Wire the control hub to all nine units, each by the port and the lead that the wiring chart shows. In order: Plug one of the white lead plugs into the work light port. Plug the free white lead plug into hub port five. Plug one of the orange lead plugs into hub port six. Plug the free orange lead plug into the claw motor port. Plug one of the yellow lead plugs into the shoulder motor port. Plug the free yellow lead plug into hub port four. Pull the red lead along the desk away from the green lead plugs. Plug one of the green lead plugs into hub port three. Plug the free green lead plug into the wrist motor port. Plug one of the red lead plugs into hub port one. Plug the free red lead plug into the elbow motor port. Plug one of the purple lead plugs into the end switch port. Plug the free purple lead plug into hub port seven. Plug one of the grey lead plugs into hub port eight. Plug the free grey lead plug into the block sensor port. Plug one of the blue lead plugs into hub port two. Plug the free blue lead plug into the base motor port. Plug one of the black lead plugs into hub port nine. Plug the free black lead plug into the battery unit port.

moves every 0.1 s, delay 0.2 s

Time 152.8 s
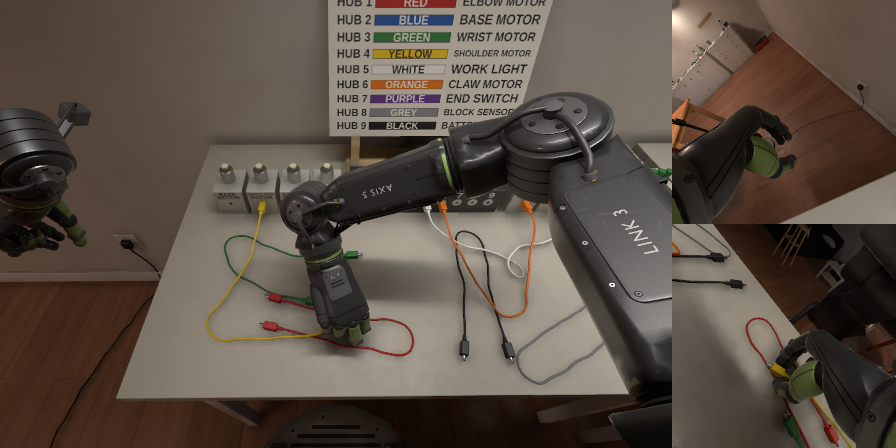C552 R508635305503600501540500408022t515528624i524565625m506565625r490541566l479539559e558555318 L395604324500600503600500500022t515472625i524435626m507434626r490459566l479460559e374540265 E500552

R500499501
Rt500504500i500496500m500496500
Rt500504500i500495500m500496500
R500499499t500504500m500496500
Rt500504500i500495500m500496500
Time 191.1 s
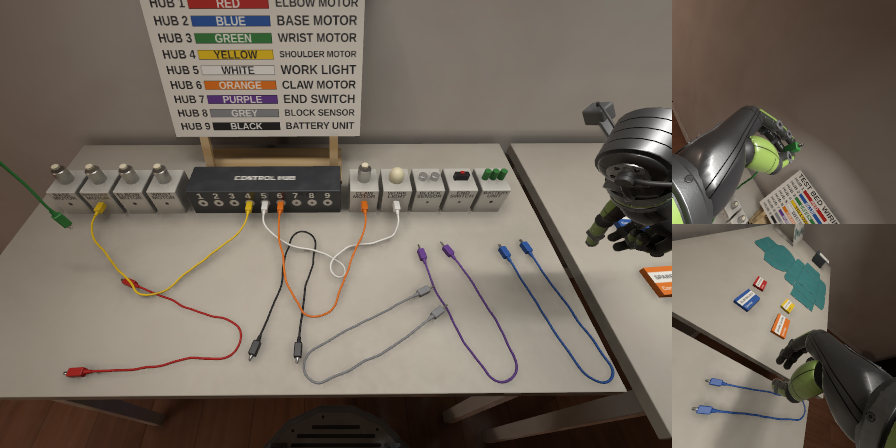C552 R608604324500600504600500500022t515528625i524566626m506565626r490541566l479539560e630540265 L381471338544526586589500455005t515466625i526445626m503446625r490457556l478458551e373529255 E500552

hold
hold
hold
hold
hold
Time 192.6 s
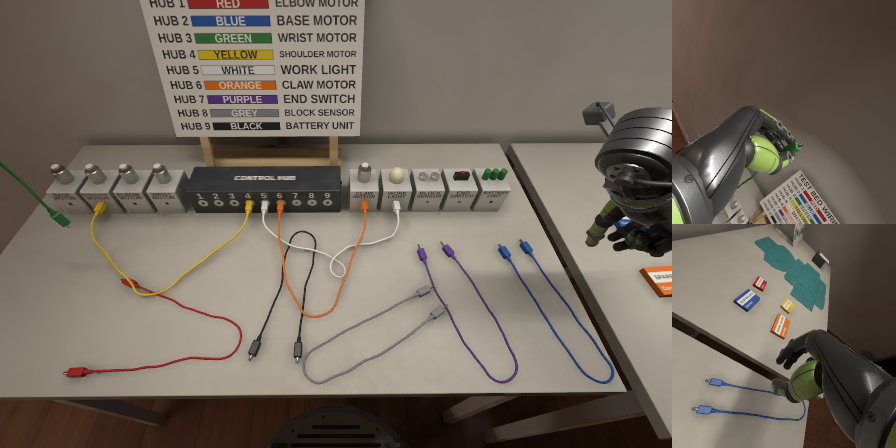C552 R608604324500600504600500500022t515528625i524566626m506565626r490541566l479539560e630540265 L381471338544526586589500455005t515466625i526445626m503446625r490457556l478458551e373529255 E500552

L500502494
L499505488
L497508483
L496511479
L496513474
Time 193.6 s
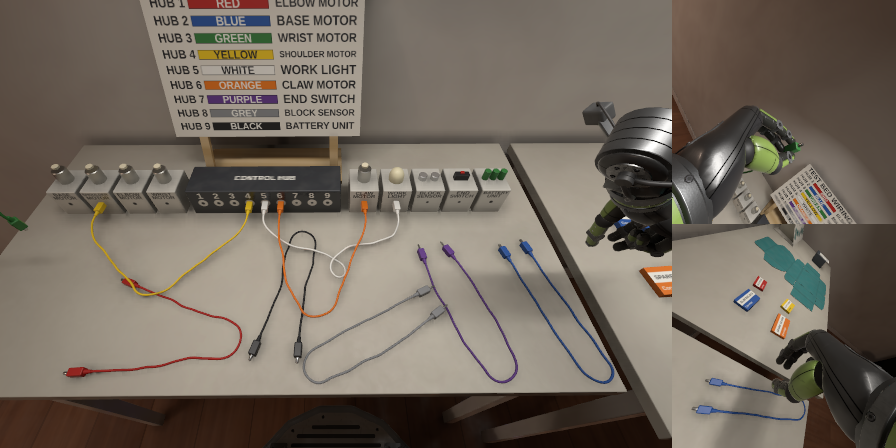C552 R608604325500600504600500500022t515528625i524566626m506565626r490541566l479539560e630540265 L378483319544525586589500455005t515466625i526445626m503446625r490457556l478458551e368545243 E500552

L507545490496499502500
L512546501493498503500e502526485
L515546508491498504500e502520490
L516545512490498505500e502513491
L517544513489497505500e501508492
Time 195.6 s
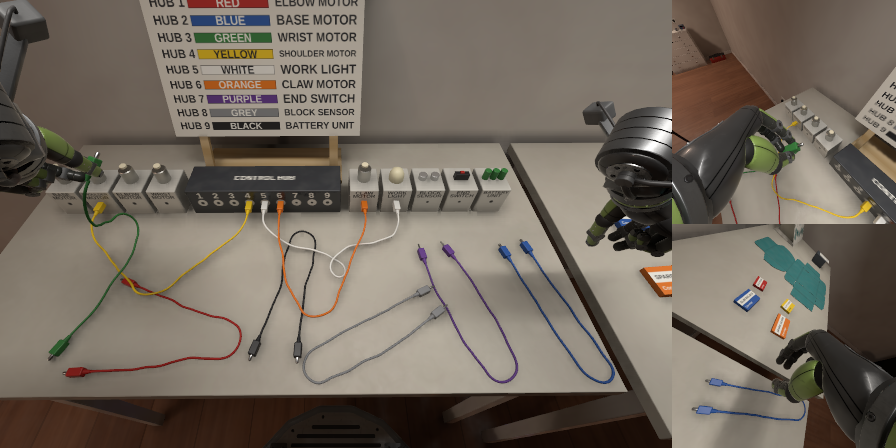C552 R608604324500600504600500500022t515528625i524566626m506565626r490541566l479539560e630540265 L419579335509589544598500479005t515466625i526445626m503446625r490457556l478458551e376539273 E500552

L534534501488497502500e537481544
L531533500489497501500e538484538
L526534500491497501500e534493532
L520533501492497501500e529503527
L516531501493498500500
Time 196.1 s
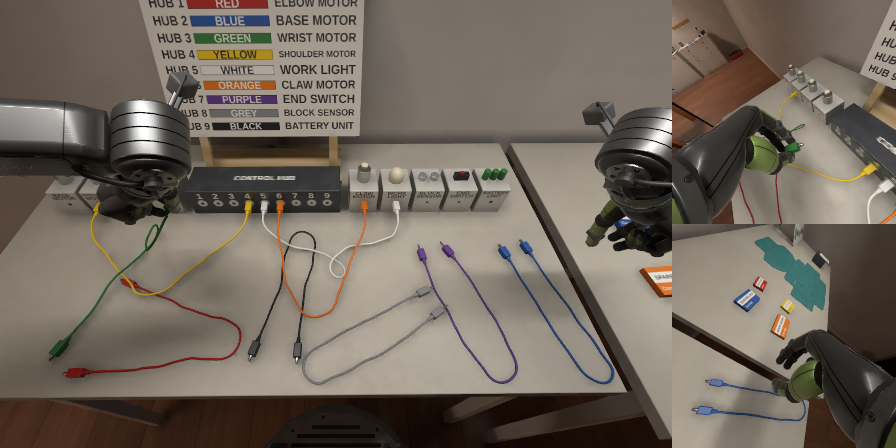C552 R608604324500600504600500500022t515528625i524566626m506565626r490541566l479539560e630540265 L437599336503597524599501486005t515466625i526445626m503446625r490457556l478458551e396532296 E500552

L512529501495499500500
L508526501
L506522501499500500500
L504518501
L503515500
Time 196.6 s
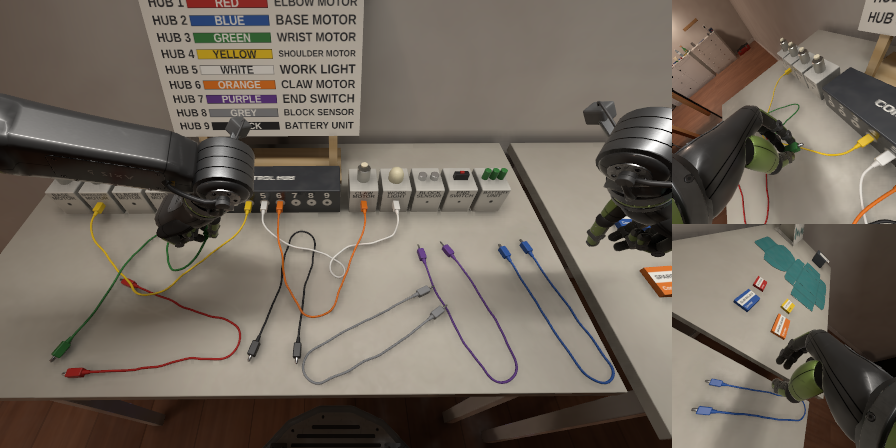C552 R608604324499600504600501500022t515528625i524566626m506565626r490541566l479539560e630540265 L444617337501599514599501489005t515466625i526445626m503446625r490457556l478458551e405539305 E500552

L501511500
L500508500
L500504499
hold
hold
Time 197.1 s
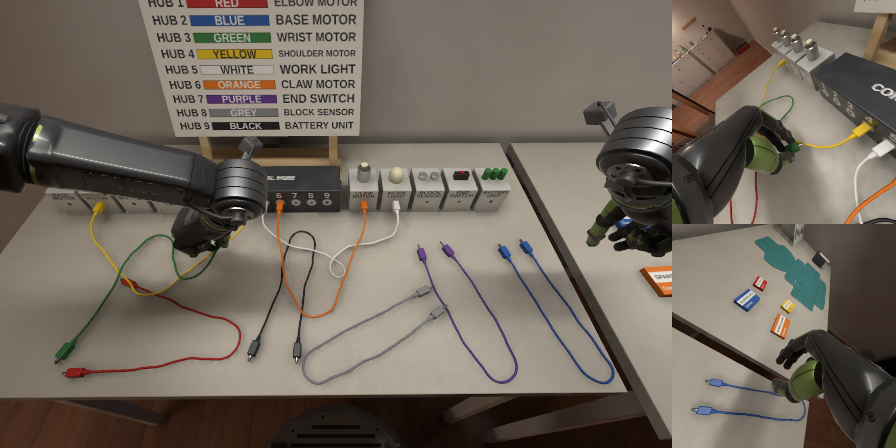C552 R608604324499600504600501500022t515528625i524566626m506565626r490541566l479539560e630540265 L446623337501599514599501489005t515466625i526445626m503446625r490457556l478458551e407543307 E500552

hold
hold
hold
L498499500
hold
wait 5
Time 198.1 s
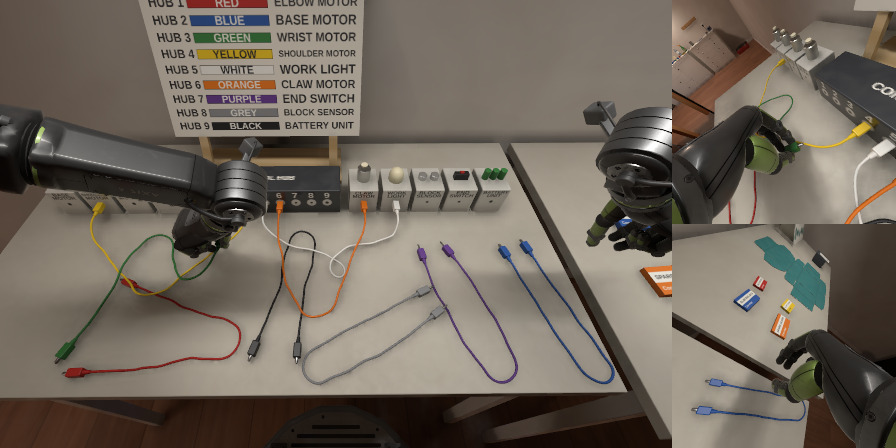C552 R608604324499600504600501500022t515528625i524566626m506565626r490541566l479539560e630540265 L445623337501599514599501489005t515466625i526445626m503446625r490457556l478458551e407543307 E500552

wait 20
L499501506499497500500
L499503513497494500500
L499505519495492500500
L498506522494490500500
L498506522494489500500
L498505521495489500500
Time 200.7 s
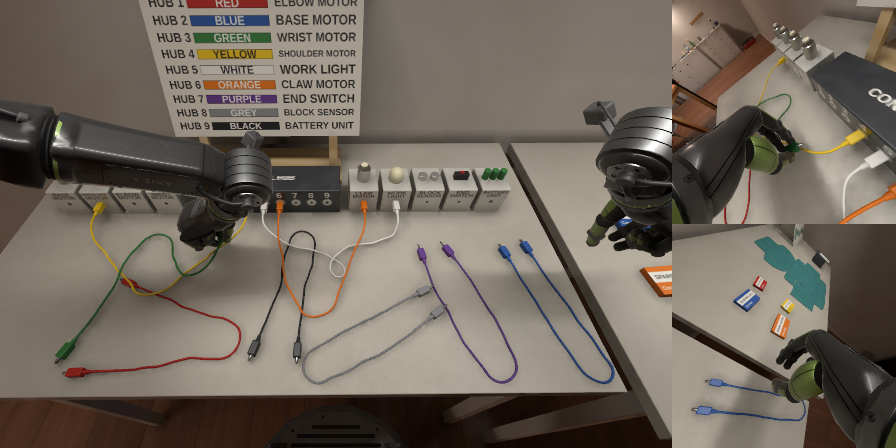C552 R608604324499600504600501500022t515528625i524566626m506565626r490541566l479539560e630540265 L445626345499600507600501501005t515466625i526445626m503446625r490457556l478458551e412545309 E500552

L499504519496490500500
L499503517497493499500
L499502513498496499500
L499501509
hold
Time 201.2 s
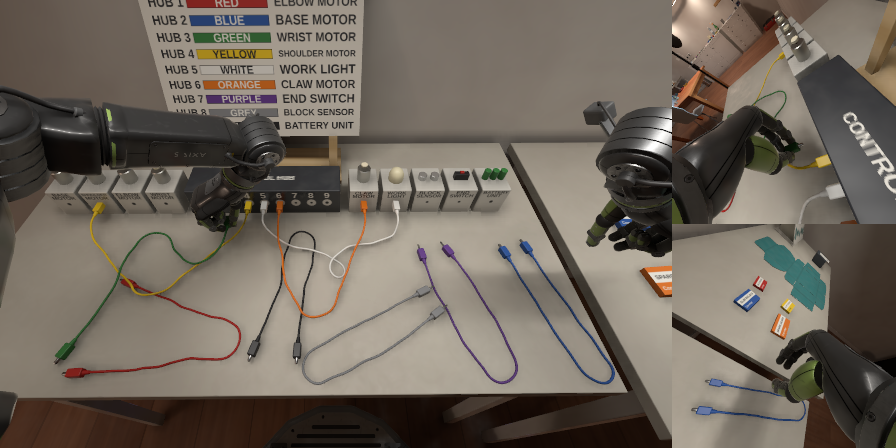C552 R608604324499600504600501500022t515528625i524566626m506565626r490541566l479539560e630540265 L445628354499600499599501516005t515466625i526445626m503446625r490457556l478458551e419550313 E500552

L499500500
hold
hold
hold
hold
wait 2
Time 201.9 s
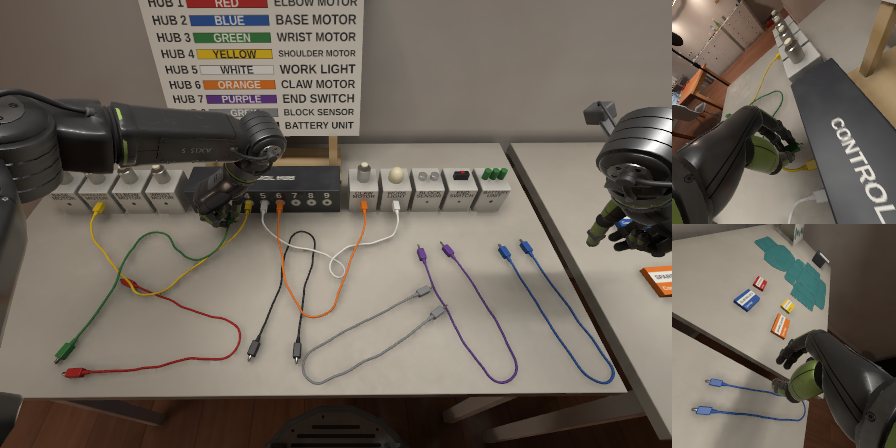C552 R608604324499600504600501500022t515528625i524566626m506565626r490541566l479539560e630540265 L445628356499600499599501517005t515466625i526445626m503446625r490457556l478458551e420550313 E500552

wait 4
L498499503
L498499507499500500500
L499499508
L499499507
L499499505
L499499503
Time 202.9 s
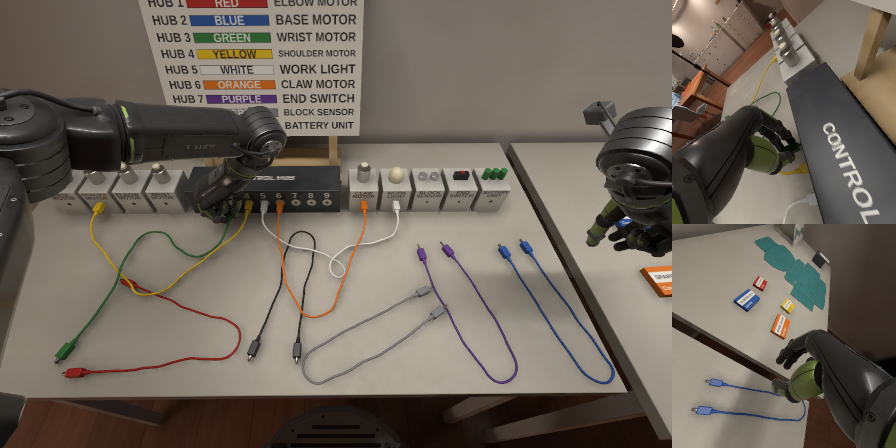C552 R608604324499600504600501500022t515528625i524566626m506565626r490541566l479539560e630540265 L444628360499600498599501517005t515466625i526445626m503446625r490457556l478458551e422551314 E500552

L499499502
L499499501
L499499501
L499499501
L500499501
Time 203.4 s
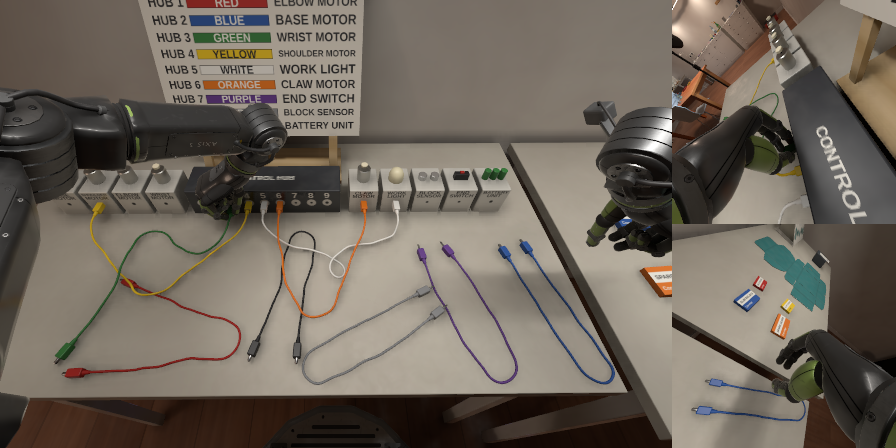C552 R608604324499600504600501500022t515528625i524566626m506565626r490541566l479539560e630540265 L444628361499600498599501517005t515466625i526445626m503446625r490457556l478458551e423551314 E500552

L499499502
hold
hold
hold
L500498502500497500500
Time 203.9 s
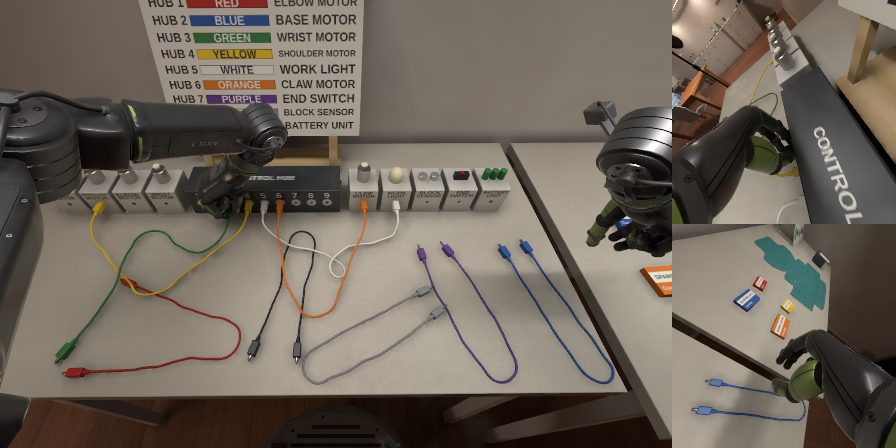C552 R608604324499600504600501500022t515528625i524566626m506565626r490541566l479539560e630540265 L444629362499600498599501517005t514466625i526445626m503446625r490457556l478458551e424552315 E500552

L501498503499493500500
L502498504499494500500
L501499505500496500500
L500499505
L500498506
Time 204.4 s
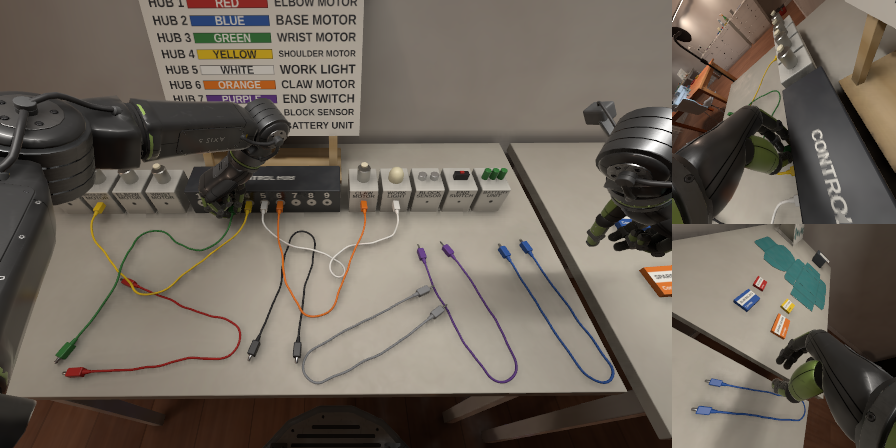C552 R608604324499600504600501500022t515528625i524566626m506565626r490541566l479539560e630540265 L445629363499600496597502525005t514465625i526445626m503446625r490457556l478458551e427553316 E500552

L500498506
L500498507
L500498508
L500498508
hold
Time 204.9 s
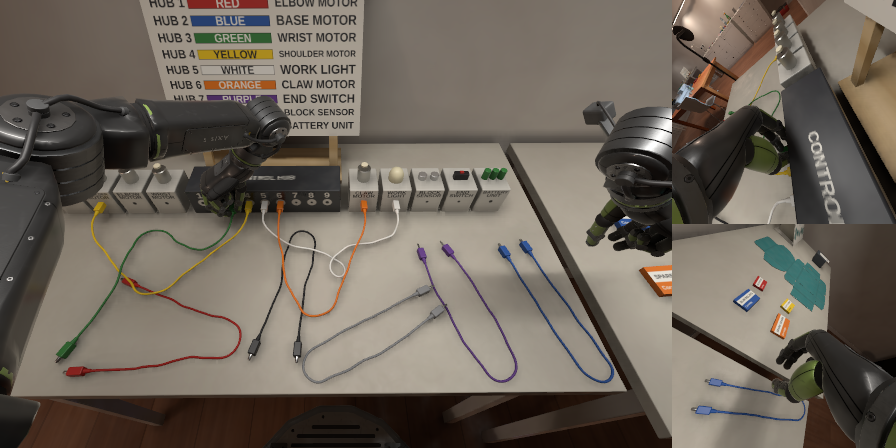C552 R608604325499600504600501500022t515528625i524566626m506565626r490541566l479539560e630540266 L445629365499600495597502525004t512465624i526445626m503446625r490457556l478458551e429554317 E500552

hold
hold
hold
L500499502502503500500
L499499499503505500500
L498499497502505499500
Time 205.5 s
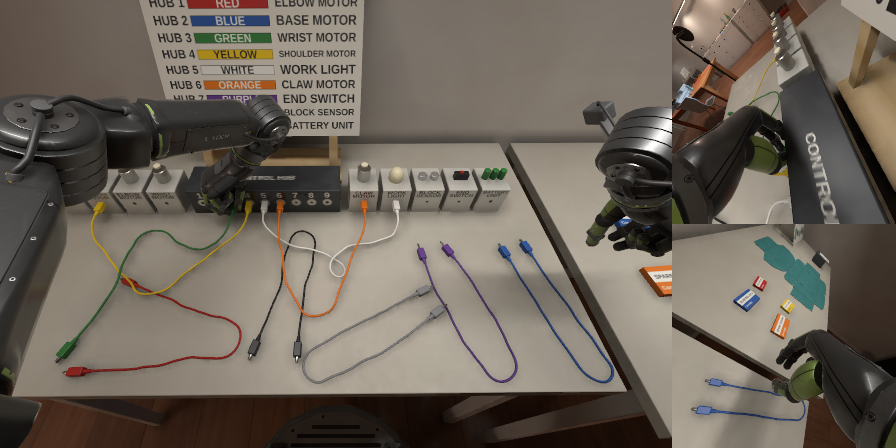C552 R608604325499600504600501500022t515528625i524566626m506565626r490541566l479539560e630540266 L445629365499600495597502525004t512464624i526445626m503445625r490457556l478458551e429554316 E500552

L498499496501505499500
L499499496
hold
hold
L499499499
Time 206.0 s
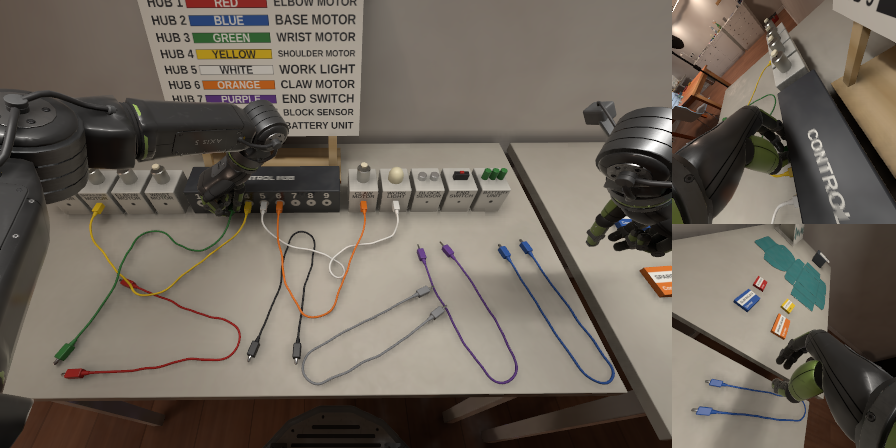C552 R608604324499600504600501500022t515528625i524566626m506565626r490541566l479539560e630540264 L444629363499600498599501517004t514465625i526445626m503447624r490457556l478458551e425552315 E500552

Lt503478492i496510496m502507496r500501502l500501501
Lt501494497i498499498m503497499r500502507l501503503
Lt501505499i498491499m503489500r500502506l501502507
L498498500t500507500i499491499m501488501r500501507
L498496500t500508501i499492500m501489502r500501505l500500504
L499491499t500504501i499497500m500496501r500500502
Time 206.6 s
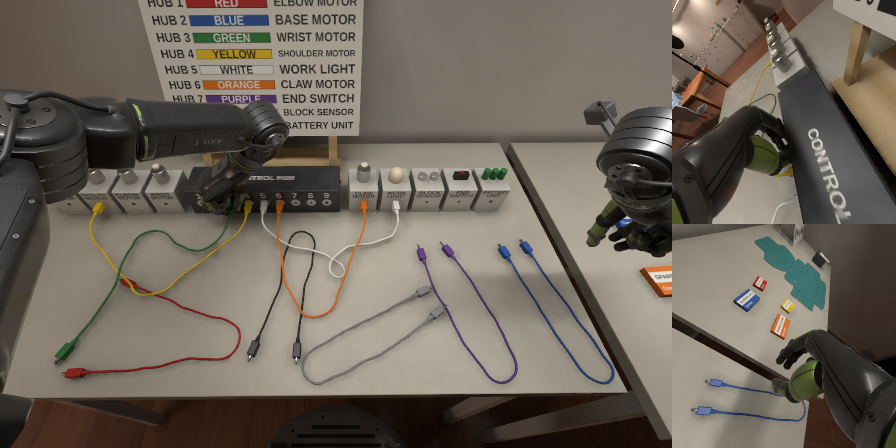C552 R608604324499600504600501500022t515528625i524566626m506565626r490541566l479539560e630540265 L444628363499600498598501517016t515469624i524437625m506437625r490459563l479461557e425552315 E500552

L499486498t500501500m500501500r500500501l500500501
L496480496500496500500i500501500m500502500
L492476491500489500500t500499500
L484478481501480500500e485487494
L476483471501473500500e479483491
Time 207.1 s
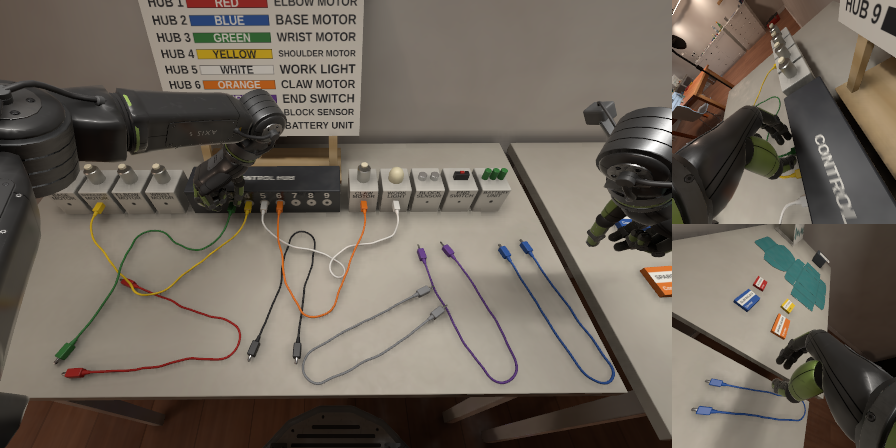C552 R608604324499600504600501500022t515528625i524566626m506565626r490541566l479539560e630540265 L443622362499600498598501522022t515472624i524434625m506435625r490460566l479461559e423548314 E500552

L471489465500467500500e473486487
L469494463500463500500
L470498463500461501500
L472499465500460501500
L473499466500460500500
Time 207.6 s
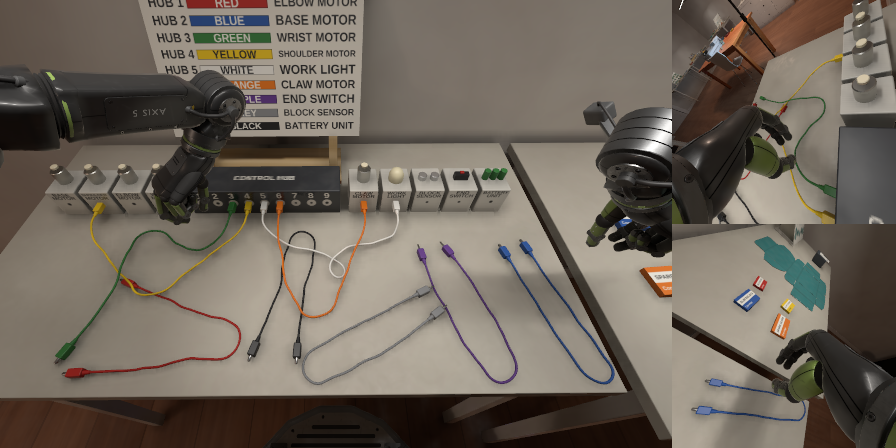C552 R608604324499600504600501500022t515528625i524566626m506565626r490541566l479539560e630540265 L428615344499600500564501577022t515472625i524435625m506435626r490460566l479461559e407543306 E500552

L473500467500461500500
L474500468500461501500
L474499468500461501500e466502465
L474499468500461500500e466501459
L474499468499461500500e467508455
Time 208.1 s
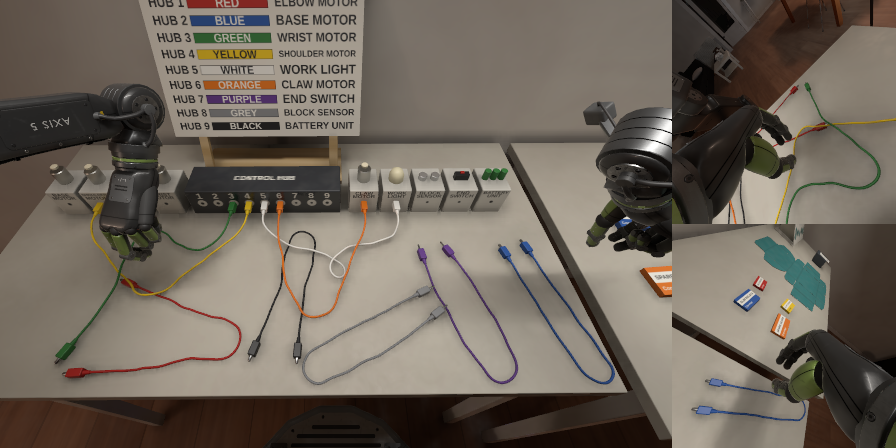C552 R608604324499600504600501500022t515528625i524566626m506565626r490541566l479539560e630540265 L414615327498600500494500600022t515472625i524435625m506435626r490460566l479461559e387544290 E500552

L473499467499461501500
L472500466499462501500
L473502466500463500500
L474505466500465501500
L476511469499470501500
